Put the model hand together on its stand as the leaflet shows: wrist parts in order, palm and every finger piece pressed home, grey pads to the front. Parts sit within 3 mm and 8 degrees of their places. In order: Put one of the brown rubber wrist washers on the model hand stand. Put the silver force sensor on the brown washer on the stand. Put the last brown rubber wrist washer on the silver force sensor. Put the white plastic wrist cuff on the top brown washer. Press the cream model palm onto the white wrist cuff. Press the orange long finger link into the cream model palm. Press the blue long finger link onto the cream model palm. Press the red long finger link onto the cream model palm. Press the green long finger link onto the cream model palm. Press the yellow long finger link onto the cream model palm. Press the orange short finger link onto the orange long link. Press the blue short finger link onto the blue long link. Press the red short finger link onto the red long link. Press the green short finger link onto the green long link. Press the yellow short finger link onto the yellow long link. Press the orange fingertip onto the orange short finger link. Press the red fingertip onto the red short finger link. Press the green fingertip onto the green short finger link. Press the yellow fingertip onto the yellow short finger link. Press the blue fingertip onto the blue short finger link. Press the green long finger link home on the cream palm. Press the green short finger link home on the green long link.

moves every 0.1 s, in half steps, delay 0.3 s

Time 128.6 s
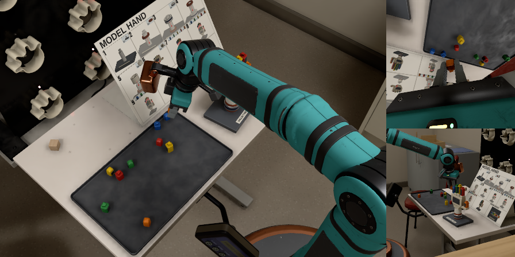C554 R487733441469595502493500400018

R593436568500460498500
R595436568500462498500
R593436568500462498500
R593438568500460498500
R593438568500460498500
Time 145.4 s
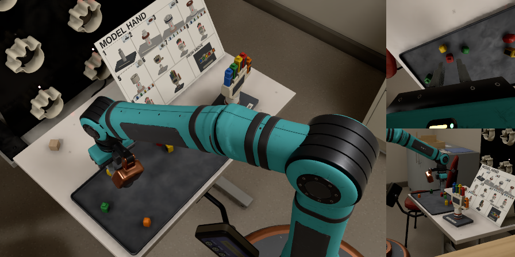C554 R447754405500600500575499566029

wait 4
R502498502
hold
hold
hold
R502512498
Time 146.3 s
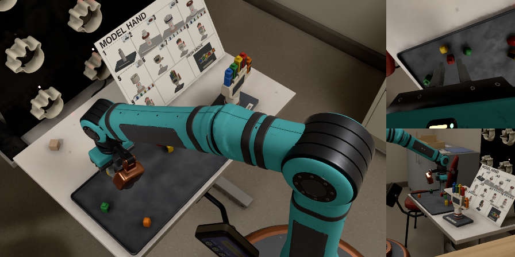C554 R447756405500600500574500567029

R502526498
R502536498
R502536498500498500500
R502526498
R502516500
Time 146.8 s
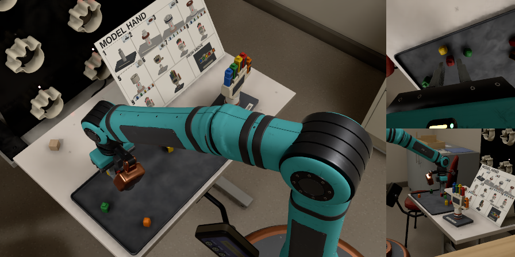C554 R447760405500600500574500567029

R500506500
hold
hold
R502498498500500500481
hold
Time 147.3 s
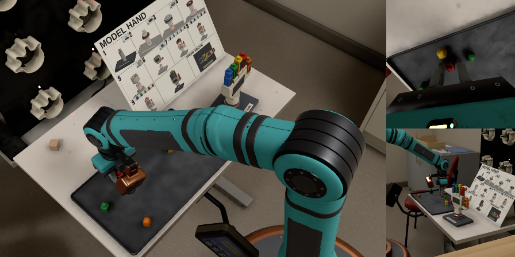C554 R447764405500600499573500568029

hold
hold
R502490500
R502476500500502502500
R512454507502510502500
R531434523502522500500
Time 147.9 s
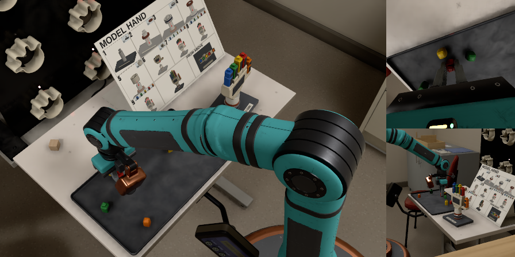C554 R447764405500600499573500568018

R554422542500530500500
R575424557500534500500
R587430566500534500500
R593434570500534498500
R595434570500534498500
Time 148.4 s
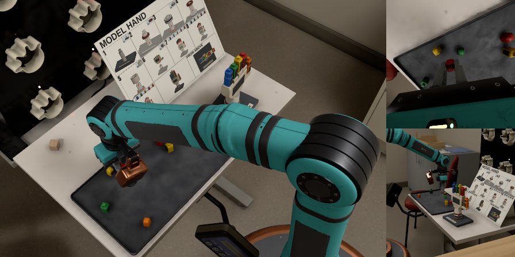C554 R451754409500600500580500560018

R595434570502536498500
R595434570502536498500
R595434570502536498500
R595434570502536498500
R593434572502536498500
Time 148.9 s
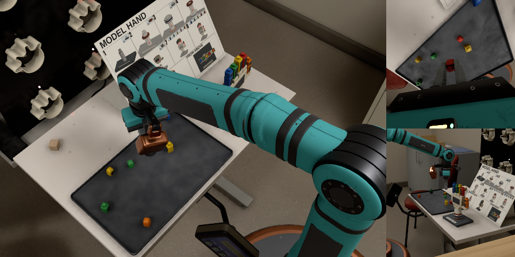C554 R471740424499600499593501537018

R593434572502534500500
R593434572500534500500
R595434570500536498500
R595434570502536498500
R595436570502536498500
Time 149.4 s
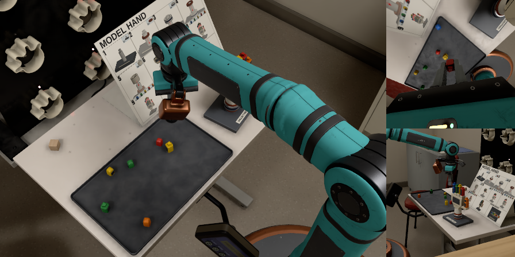C554 R493724441499600500600501508018

R595434570502536498500
R595436570500536498500
R595434570500536498500
R595440570500536498500
R595448570502538498500
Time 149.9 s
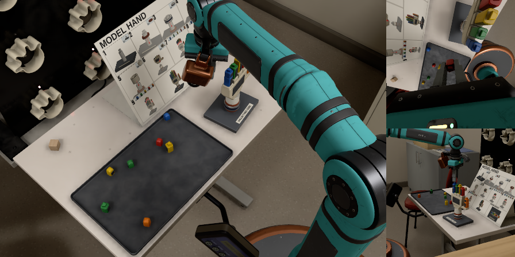C554 R512711456499600500599501483018

R583476560502538498500
R562514545502538498500
R537542528500532498500
R519548513500520498500
R506534502
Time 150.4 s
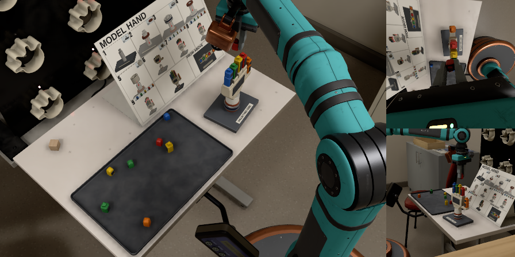C554 R532700471499600500590501456018

R502520498
R500508498
R500502498
hold
hold
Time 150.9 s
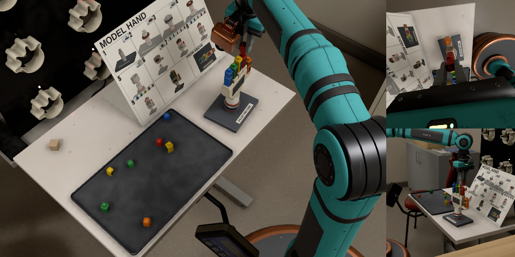C554 R537708475500600500583499444018

hold
hold
hold
R500498496
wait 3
R502498496500502502500
R502502496
R502504496
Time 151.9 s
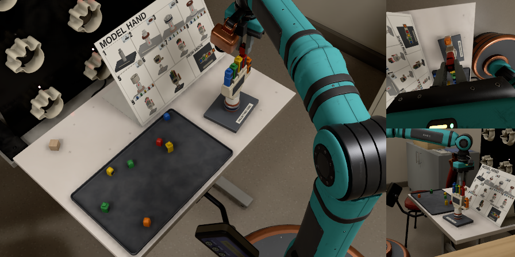C554 R536709475500600500583499444018

R500506498
R500508498
R502508498
R502510498
R502508498
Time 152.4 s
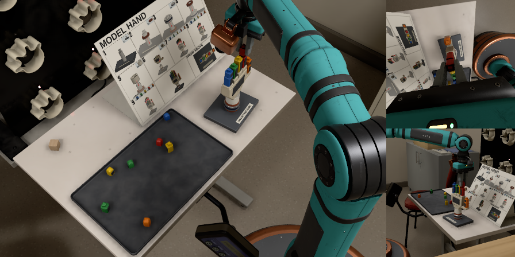C554 R536710474499600499582500443018

R502508498
hold
R502502496
R502500496
R502498496
R502496496
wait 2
R502496498500500500515
R502496498500500500510
hold
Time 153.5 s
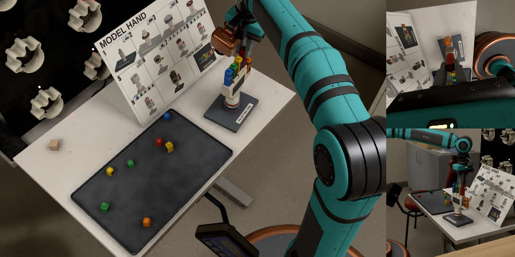C554 R536712475499600500582500443018

hold
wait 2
R500482496
R498462494
R489430484502498500500
R475416471500494500500
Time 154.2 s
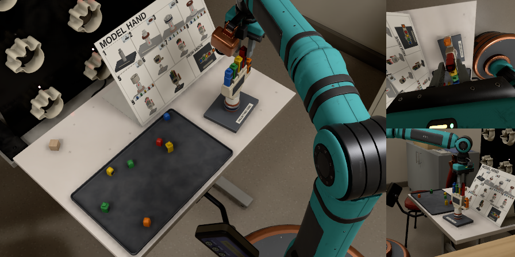C554 R537711475499600500582500443028

R450442446500492500500
R427488425500490500500
R412526412500490500500
R410542408500490500500
R410548410500492502500
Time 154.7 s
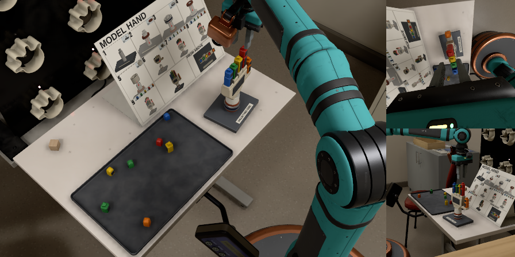C554 R532699470499600500584500445028

R410548410500492502500
R408550408500492502500
R408550408498492502500
R408552408498492502500
R410552410498492502500
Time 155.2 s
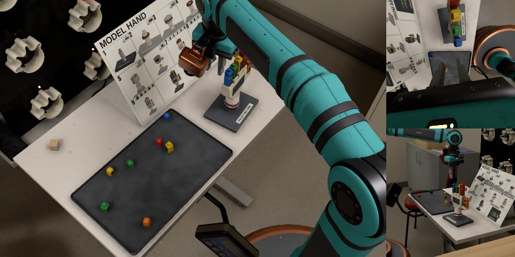C554 R513708451500600500587500451028

R410552410500492502500
R408550410500492502500
R408550410500492502500
R408550408498492500500
R408550408498490502500
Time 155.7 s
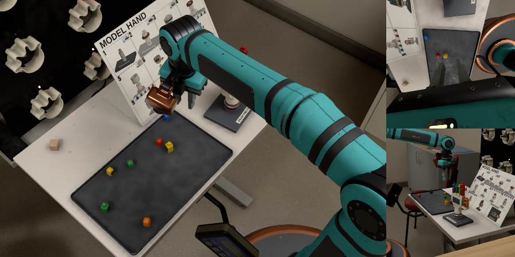C554 R493719432500600500590500457028

R408552408498490502500
R408552410500492502500
R408552408498492502504
R408552408498492502500
R410550408498492502500
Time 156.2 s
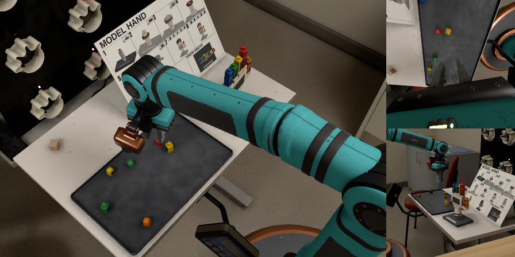C554 R472731412500600500593500463028

R408552408500492502497
R410554412500492502500
R419562421498492502500
R433566437498492500500
R458558460498494500500
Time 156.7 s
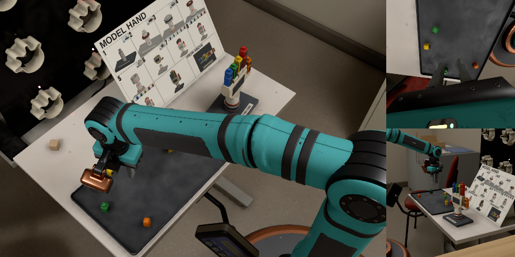C554 R452742392500600501595500468029

R481542481
hold
R502508500
hold
hold
